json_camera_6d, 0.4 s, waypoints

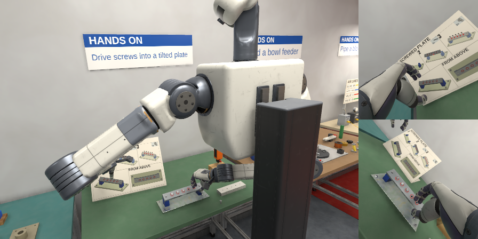R 92 345 1044, -12 82 56, -69 -48 55, 21, tips 15 29 124, 24 65 125, 6 64 125, -10 40 65, -22 39 60. L -347 266 1048, -11 78 61, 34 61 -71, 50, tips 15 -14 124, 23 -79 126, 6 -79 125, -10 -40 66, -21 -39 59. Base. Camera 701, -5 -97 -26
{"right": {"position": [0.092, 0.345, 1.044], "rotation": [-0.716, 0.317, -0.622, -0.687, -0.478, 0.547], "gripper": 0.021, "thumb": [0.015, 0.029, 0.124], "index": [0.024, 0.065, 0.125], "middle": [0.006, 0.064, 0.125], "ring": [-0.010, 0.040, 0.065], "little": [-0.022, 0.039, 0.060]}, "left": {"position": [-0.347, 0.266, 1.048], "rotation": [0.933, -0.136, 0.334, 0.344, 0.609, -0.714], "gripper": 0.050, "thumb": [0.015, -0.014, 0.124], "index": [0.023, -0.079, 0.126], "middle": [0.006, -0.079, 0.125], "ring": [-0.010, -0.040, 0.066], "little": [-0.021, -0.039, 0.059]}, "base": [0.000, 0.000, 0.000]}

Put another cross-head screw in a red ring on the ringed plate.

{"right": {"position": [0.212, 0.379, 1.043], "rotation": [-0.672, 0.224, -0.706, -0.740, -0.178, 0.649], "gripper": 0.021, "thumb": [0.015, 0.028, 0.124], "index": [0.024, 0.065, 0.125], "middle": [0.006, 0.065, 0.125], "ring": [-0.010, 0.040, 0.066], "little": [-0.022, 0.039, 0.060]}, "left": {"position": [-0.347, 0.266, 1.048], "rotation": [0.933, -0.135, 0.335, 0.344, 0.609, -0.715], "gripper": 0.050, "thumb": [0.015, -0.014, 0.124], "index": [0.023, -0.079, 0.126], "middle": [0.006, -0.079, 0.125], "ring": [-0.010, -0.040, 0.065], "little": [-0.021, -0.039, 0.059]}, "base": [0.000, 0.000, 0.000]}
